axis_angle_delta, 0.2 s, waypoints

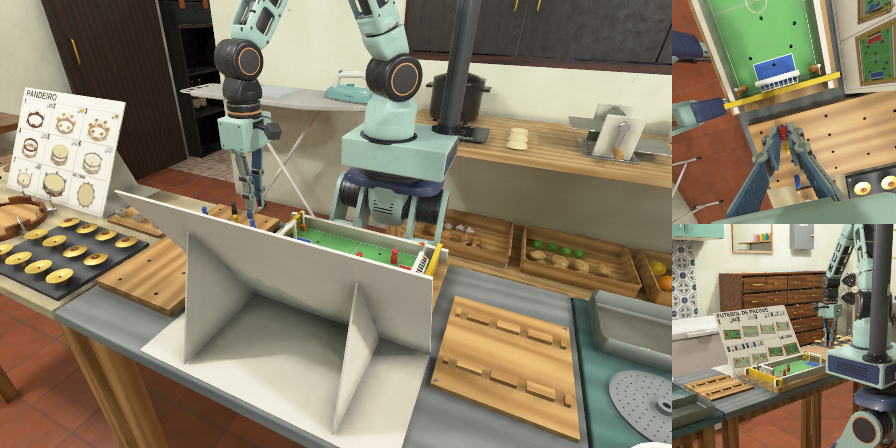R 377 -188 934, 0 0 -100, 100 -1 0, 13. Base. Camera 960 274 1296, -79 -36 -50, -42 91 1

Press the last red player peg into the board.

position: 1.6 4.1 0.0; rotation: 0.97 -0.23 0.13 0.4; gripper: 0.0
base: 0.0 0.0 0.0
